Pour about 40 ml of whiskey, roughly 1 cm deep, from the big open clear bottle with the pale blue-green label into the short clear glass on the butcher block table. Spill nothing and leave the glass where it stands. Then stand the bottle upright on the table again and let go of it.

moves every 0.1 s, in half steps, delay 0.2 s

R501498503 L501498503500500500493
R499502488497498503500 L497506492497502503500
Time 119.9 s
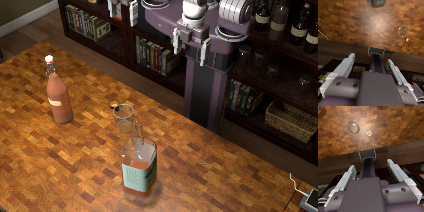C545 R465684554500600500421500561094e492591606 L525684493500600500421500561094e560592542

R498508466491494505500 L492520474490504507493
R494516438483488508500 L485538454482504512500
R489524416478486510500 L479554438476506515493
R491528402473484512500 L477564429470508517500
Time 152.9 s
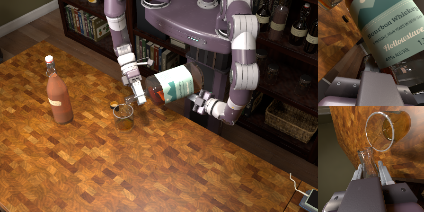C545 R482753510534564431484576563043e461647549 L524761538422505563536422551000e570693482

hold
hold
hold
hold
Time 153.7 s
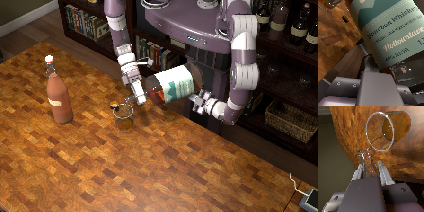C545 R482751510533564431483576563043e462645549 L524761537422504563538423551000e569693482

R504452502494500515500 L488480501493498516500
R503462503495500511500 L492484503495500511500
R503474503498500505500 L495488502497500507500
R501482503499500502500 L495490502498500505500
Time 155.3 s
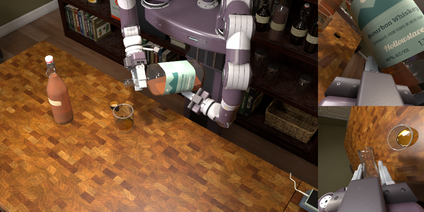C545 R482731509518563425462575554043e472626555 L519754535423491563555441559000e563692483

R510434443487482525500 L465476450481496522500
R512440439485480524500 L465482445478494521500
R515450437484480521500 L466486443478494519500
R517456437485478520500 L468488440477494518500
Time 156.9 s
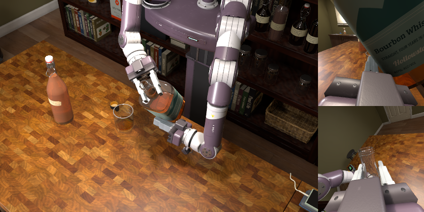C545 R495702463538537415412542479043e481623551 L494750483414497551550517585000e552689481

R509486484477478507500 L482502437475476507500
R508486486475478507500 L486502439474474508500
R506490492475478507500 L487502440473474508500
R505494498475480507500 L488504442473476508500
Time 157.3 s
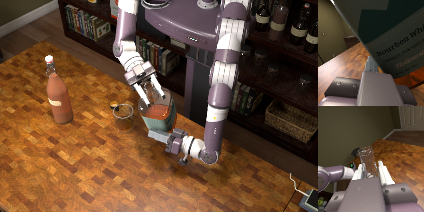C545 R497701458550526417414529457043e478630547 L490751469407499538535535587000e552691481

R500500504473482506500 L489506447472478505500
R498506510472482503500 L491508452472478505500
R496510518471482502500 L492510459470480504500
R495514522472486503500 L500512465470482504500
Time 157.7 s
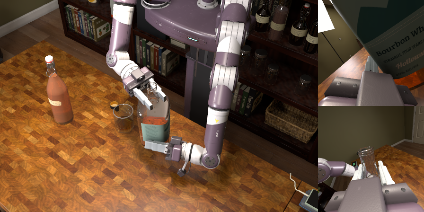C545 R498701457562513422421515440043e474638543 L487752456403500522519554582000e553695482

R496510518481492503500 L526508466479488502500
R499506513 L556506468491494500500e538528497
R502500510 L572502471
R501500507 L577500475500498500500
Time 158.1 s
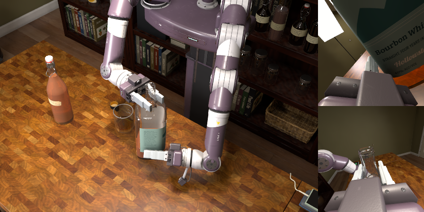C545 R497705460569500428428500431043e470649541 L487754447401500511508569572000e555700483

R498498504 L572496480
R498510505497500501500 L561498486
R499524506 L536496494
R499536506
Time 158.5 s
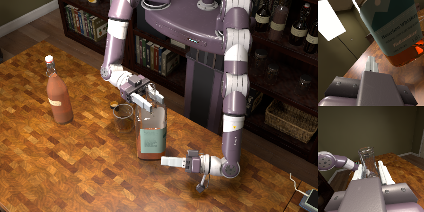C545 R498706460570500428428500430043e470650541 L503755441401500510507569572000e565705483

R499536506
R498526505 L499496506
R500516504
R500512504
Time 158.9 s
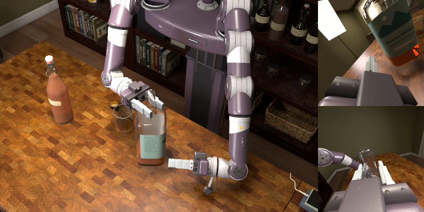C545 R497714460570500428428500430043e469657540 L507755439400500510507569572000e567707483

R500504504
R500500504
hold
hold
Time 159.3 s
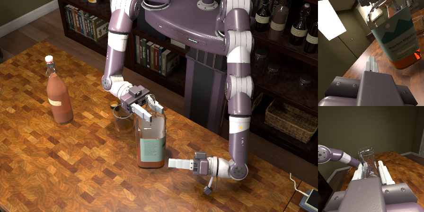C545 R497718460570500428428500430043e469661539 L508755439400500510507569572000e568707483

R502496505
R502498505
R500500504
L500496504
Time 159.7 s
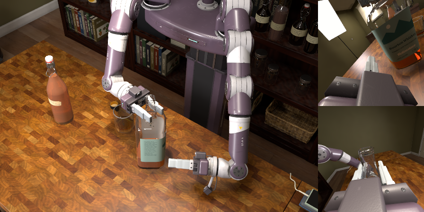C545 R497718460570500428428500430043e469661539 L507755439400500510507569572000e568707483

hold
hold
R501494503
hold
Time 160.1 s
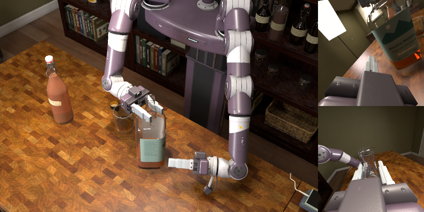C545 R497718460570500428428500430043e469661539 L507755439400500510507569572000e568707484

hold
hold
R500494504500500500500
hold
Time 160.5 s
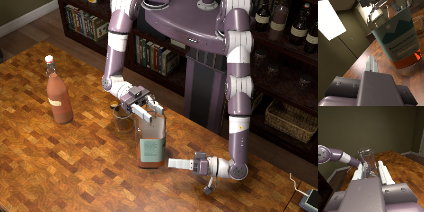C545 R497718460570500428428500430043e469661539 L507755439400500510507569572000e568707484

hold
hold
hold
hold
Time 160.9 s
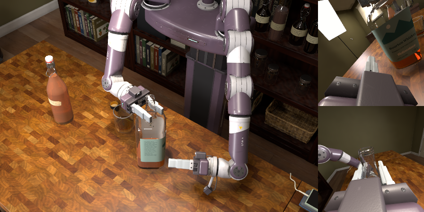C545 R497718460570500428428500430043e469661539 L507755439400500510507569572000e568707484

hold
hold
hold
R500498504500500500540
